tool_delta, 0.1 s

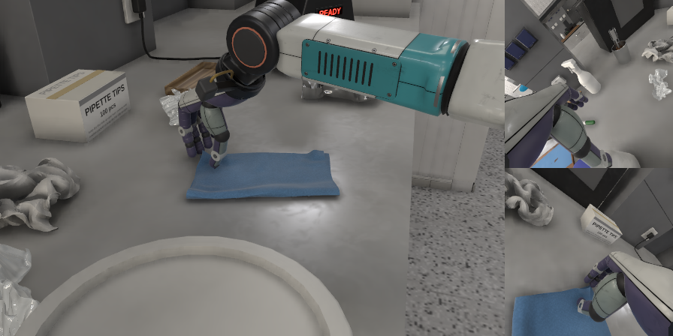R -77 308 605, -3 100 4, -71 -5 70, 30, tips 15 25 122, 21 70 123, 4 70 123, -13 71 120, -28 72 108. L -233 100 78, 0 100 0, 95 0 -31, 93, tips 15 10 122, 21 -103 119, 4 -105 123, -13 -106 119, -28 -102 98. Camera 326, -1 48 88, 100 2 0

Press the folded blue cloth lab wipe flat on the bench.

R498517501500500500501t500500500r500501499l500500500 L500500500
